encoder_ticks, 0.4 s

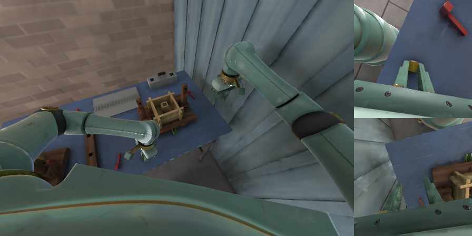R joints 66 19 -58 82 109 -133 66, 521 -119 196, 0 0 -100, -57 82 0, 45. L joints 53 41 -95 118 94 -111 76, 249 195 24, -22 20 -95, 67 74 0, 19. Torso joints 392. Base. Camera 118 12 615, 54 9 -84, 17 -99 0
2804,2268,1386,2980,3287,531,2795,45,2656,2519,969,3388,3120,783,2908,19,392,0,0,2048

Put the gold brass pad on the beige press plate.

2804,2268,1387,2980,3287,531,2794,45,2745,2534,965,3465,3228,727,2976,9,392,0,0,2048
